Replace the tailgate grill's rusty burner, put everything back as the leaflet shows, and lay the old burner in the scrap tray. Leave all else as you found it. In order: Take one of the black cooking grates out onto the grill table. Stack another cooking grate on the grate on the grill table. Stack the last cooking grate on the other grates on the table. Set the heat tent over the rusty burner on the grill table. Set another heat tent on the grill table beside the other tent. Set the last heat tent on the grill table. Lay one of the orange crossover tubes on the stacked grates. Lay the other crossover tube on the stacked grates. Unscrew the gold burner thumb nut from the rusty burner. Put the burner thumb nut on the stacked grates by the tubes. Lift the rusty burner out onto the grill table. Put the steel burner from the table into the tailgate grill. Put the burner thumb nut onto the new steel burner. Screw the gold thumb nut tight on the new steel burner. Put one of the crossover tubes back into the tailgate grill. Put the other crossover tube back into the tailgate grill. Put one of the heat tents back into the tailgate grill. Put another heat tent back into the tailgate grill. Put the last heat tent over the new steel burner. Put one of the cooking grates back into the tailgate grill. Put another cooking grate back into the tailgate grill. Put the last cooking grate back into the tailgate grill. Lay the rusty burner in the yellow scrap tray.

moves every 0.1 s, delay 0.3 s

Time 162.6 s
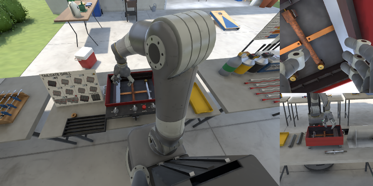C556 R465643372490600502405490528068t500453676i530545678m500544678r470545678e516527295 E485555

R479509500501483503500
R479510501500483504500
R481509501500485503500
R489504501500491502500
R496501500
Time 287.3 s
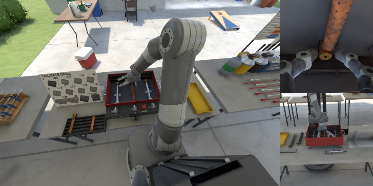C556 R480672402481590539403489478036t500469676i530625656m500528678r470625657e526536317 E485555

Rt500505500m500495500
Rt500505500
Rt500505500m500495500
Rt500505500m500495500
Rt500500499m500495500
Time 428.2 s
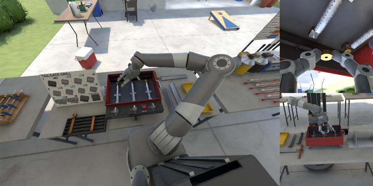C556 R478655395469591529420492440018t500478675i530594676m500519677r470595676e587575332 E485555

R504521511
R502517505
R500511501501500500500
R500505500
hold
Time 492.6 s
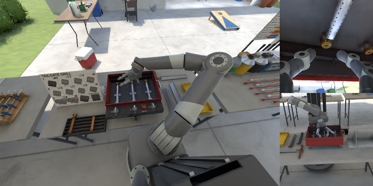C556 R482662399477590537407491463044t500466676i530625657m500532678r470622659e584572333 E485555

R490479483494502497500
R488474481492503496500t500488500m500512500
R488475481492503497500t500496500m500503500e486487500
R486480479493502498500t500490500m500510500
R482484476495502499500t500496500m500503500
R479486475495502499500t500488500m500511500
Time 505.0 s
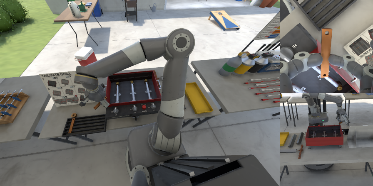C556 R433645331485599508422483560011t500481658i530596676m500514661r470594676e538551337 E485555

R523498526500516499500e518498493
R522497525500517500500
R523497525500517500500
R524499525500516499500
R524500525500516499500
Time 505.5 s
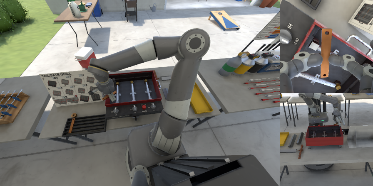C556 R446644346489599512445484582011t500481658i530596676m500514661r470594676e549550333 E485555

R523499525500516500500e513499494
R522503524500515500500
R520515521500513499500
R517524517500511499500
R516525515500510500500e505508507
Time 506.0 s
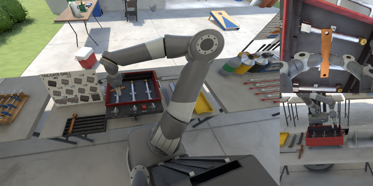C556 R459644360493599514472485595011t500481658i530596676m500514661r470594676e557549329 E485555

R513523513500508500500
R507520507
R501517501501501500500
R500515500
R500515500
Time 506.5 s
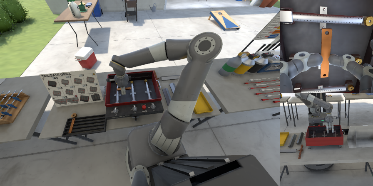C556 R467657367496599514488486598011t500481658i530596676m500514660r470594676e558553333 E485555

R500516499i500499500m500488493
R500514499e500508507
hold
R500501500
hold
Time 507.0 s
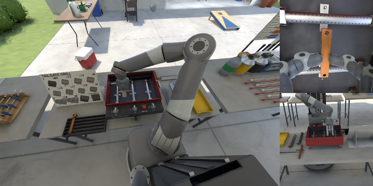C556 R467665367496599515488485598010t500481658i530595676m500514660r470594676e557556336 E485555

hold
R500503500
R500506499
R499506499500501500500
R499505500
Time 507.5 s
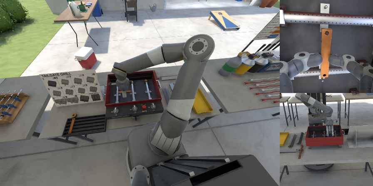C556 R467666367496599515488485598010t500481658i530595676m500514660r470594676e557556337 E485555

R500503500
hold
hold
hold
R500502500
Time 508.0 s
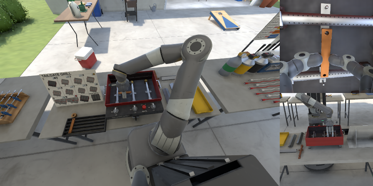C556 R467669367496599515489485598010t500481658i530595676m500514660r470594676e556557338 E485555

R500504500
R500504500
R500504500
R500504500
R500504500
R500504500
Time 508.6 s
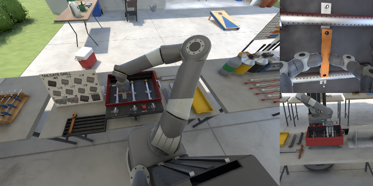C556 R467670367496599515489485598010t500481658i530595676m500514660r470594676e556557339 E485555

R500504500
hold
hold
hold
Rt500504498m500491495
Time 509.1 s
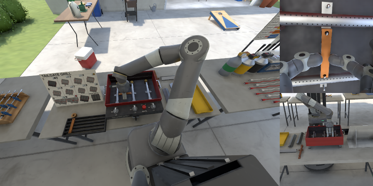C556 R467672367496599515489485598010t500481658i530595676m500514660r470594676e555558339 E485555

Rt500501499m500497498
Rt500499500m500501500
Rt500498500m500502500
Rt500496500m500504500
Rt500494500i500505497m500508500r500506497
Rt500493500i500516491m500510500r500518491
Ri500517491r500520489
Ri500516490r500519488
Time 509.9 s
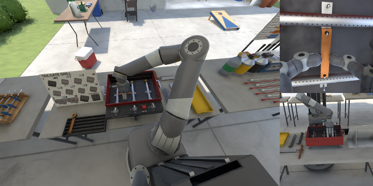C556 R467672367496599515489485598015t500478658i530595676m500516660r470594676e555558339 E485555

Ri500514490r500512491
Ri500512491r500510492
Ri500509493r500507494
R500499499
R500495499i500501499
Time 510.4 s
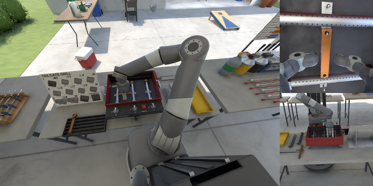C556 R467672367496599515489485598030t500472658i530617663m500525661r470619662e555558339 E485555

R500491499i500502498
R500489500i500503497
R500490500
R500494500
Ri500504496
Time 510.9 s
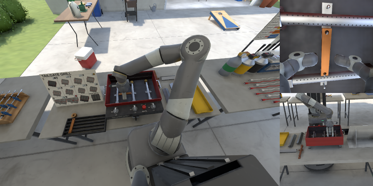C556 R467670366496599515489485598031t500472658i530622659m500526661r470624657e556556338 E485555

Ri500504496
hold
R500498500i500504496
R499486500500499500500e503497496
R499472499500497499500
R498467499500496499500
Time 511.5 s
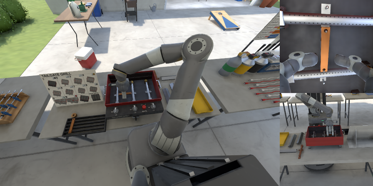C556 R467667366496599515489485598031t500472658i530622659m500526661r470624657e556556337 E485555

R497468499500497499500
R497469498500497499500e501491489
R495471495500496499500
R483481486499491498500
R469491475499485498500e479499508
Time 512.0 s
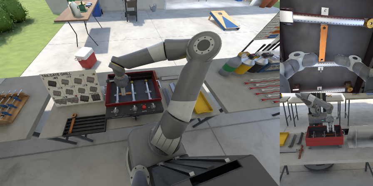C556 R466652366496599515484485597031t500472658i530622659m500526661r470624657e558550330 E485555

R462497471499483499500
R463498470498483499500
R464497469498483499500
R464497468498483499500e472504510
R465497469498483499500
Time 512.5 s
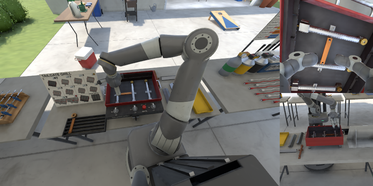C556 R452645355495599513461486591031t500472658i530622659m500526661r470625657e547549333 E485555

R465497470498483499500
R464496470498483500500e469506508
R465497470498483500500
R465498470498483500500
R464499469498483499500e462508503
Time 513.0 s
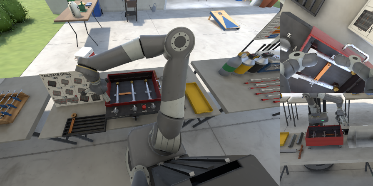C556 R432643338495600508433491573031t500472658i530622659m500526661r470625657e529550337 E485555

R464506474499483499500
R464513480499484499500
R464515481499485499500e460517503
R464515481500484500500
R464516481500484500500
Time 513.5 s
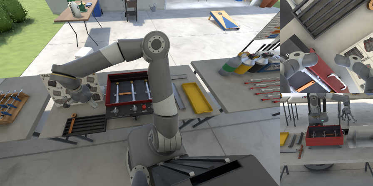C556 R412644322496600503412495548031t500472658i530622659m500526661r470625657e507556339 E485555

R464515482500485499500e460519494
R463515482500485499500
R463515483500485499500
R464515482499484499500
R465517483499485500500e465522487
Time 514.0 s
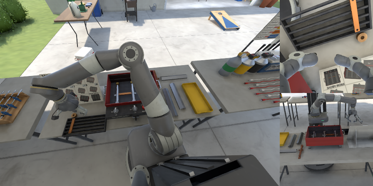C556 R391653312499600501402499519031t500472658i530622659m500526661r470625657e483566336 E485555

R472525487500489501500
R479532491501493501500
R481535494501494501500e480526496
R482534495500495501500
R489527497
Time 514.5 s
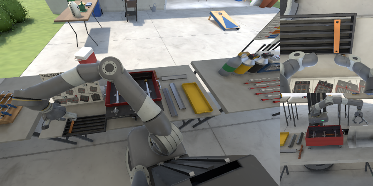C556 R374665303501600499400501493031t500472658i530622659m500526661r470625657e465578329 E485555

R497518498t500501500m500499500
R501513501
R501512501
R501508501
hold
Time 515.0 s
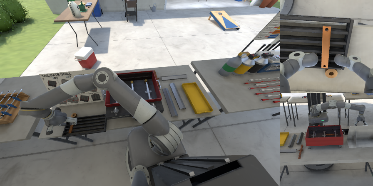C556 R367679301501600500401501488030t500472658i530622659m500525661r470625657e458587328 E485555

hold
hold
R500503500
R500506500
R500509500
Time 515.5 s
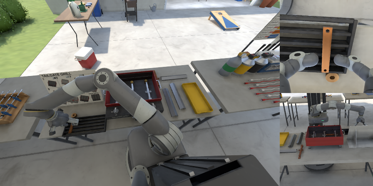C556 R368682301500600500401500488029t500473658i530622659m500525660r470625657e459588328 E485555

R500509499
hold
R501501500
hold
R500500500
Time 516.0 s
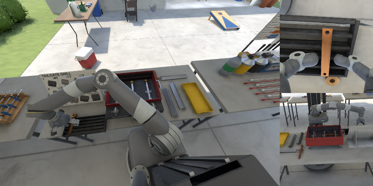C556 R367686301500600500401500488029t500473658i530622659m500525660r470625657e458590328 E485555

Rt500504500i500503497m500495500
Rt500505500
Rm500494500
Rt500504500m500494500
Rt500503500m500495500
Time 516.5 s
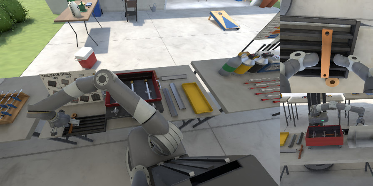C556 R367686301500600500401500488024t500475658i530621660m500522660r470625657e458590328 E485555

Rt500503500m500494500
Rt500504500m500494500
Rt500504500m500494500
Rt500500499m500499499
Rt500502498i500502498m500496497r500499501
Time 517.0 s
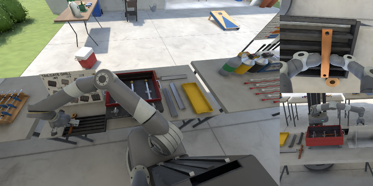C556 R367686301500600500401500488011t500479658i530621660m500514661r470625657e458590328 E485555

Ri500499500m500495496r500496503
Rt500503498i500498502m500494497r500494505
Rt500505498i500497502m500493497r500493506
Rt500505497i500498502m500492496r500492506
Rt500506497i500497502m500491496r500492506
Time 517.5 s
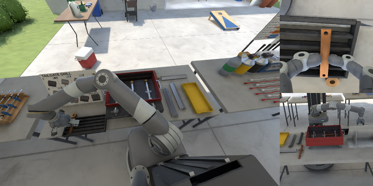C556 R367686301500600500401500488011t500479658i530617663m500513660r470621660e458590328 E485555

Ri500498502m500490495r500493505
Rt500507497i500497502r500492505
Rt500507496i500495503m500489494r500492505
R500498500r500492505
R500496500r500492504
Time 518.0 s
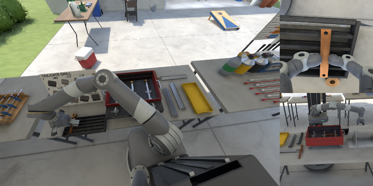C556 R367686301500600500401500488010t500479658i530613667m500513660r470610668e458590328 E485555

R500493500
R500491500
R500489500i500505497r500495502
R500488500e502497500
R500492500
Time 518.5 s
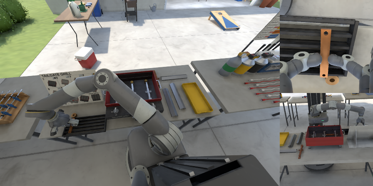C556 R367683301500600500401500488010t500480658i530603674m500513660r470599674e458588328 E485555

hold
hold
R501500500
R502497501
R506485503500502500500
R511471505500504500500
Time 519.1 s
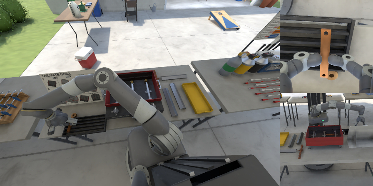C556 R367680301500600500401500488010t500480658i530607671m500513660r470596676e459587328 E485555

R514464507500505500500
R516465508500505500500e518478506
R525470511500508499500
R534476516500512499500
R538478518500513500500e537479516
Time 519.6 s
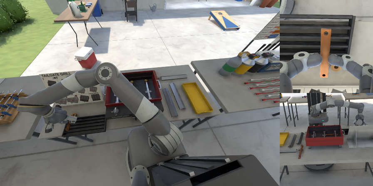C556 R372667304500600500400500494010t500480658i530607671m500513660r470596676e466577330 E485555

R539479519499512500500
R538478518499512499500
R538477517500513499500
R537477517500513499500e538481504
R537479519499513499500
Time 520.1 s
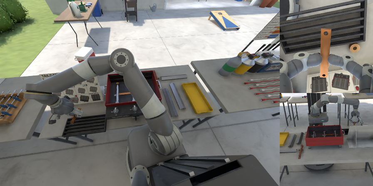C556 R392654312499600500401499516010t500480658i530607671m500513660r470595676e488565337 E485555

R540487522499514499500
R543494523500514498500e542489504
R544498524500514499500
R543501525499515499500
R544500525499515499500e542493498
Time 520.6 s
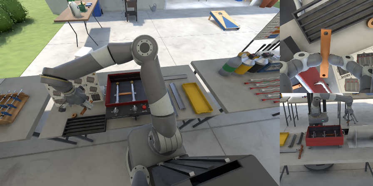C556 R413644323499600500409499541010t500480658i530607671m500513660r470595676e511555339 E485555

R543500525500515499500
R543499525500515499500e541495493
R543498524500514499500
R543498523500514499500
R543499522500515499500e537497489
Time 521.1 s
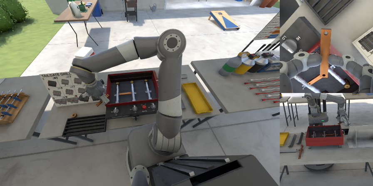C556 R437644336499600500424499565010t500480658i530607671m500513660r470595676e536551337 E485555

R543500522500515499500
R544500523499514499500
R543500523500514499500
R541500524500514499500e530501485
R542499524500515499500
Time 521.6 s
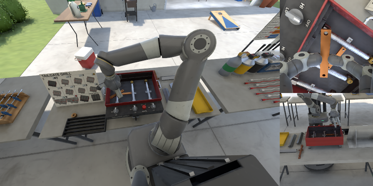C556 R462644349499600500445500584010t500480658i530607671m500513660r470595676e557550330 E485555

R543498524500515500500
R544498524500514499500e525501482
R542501524500513499500
R530513519500510499500
R518524513500507499500
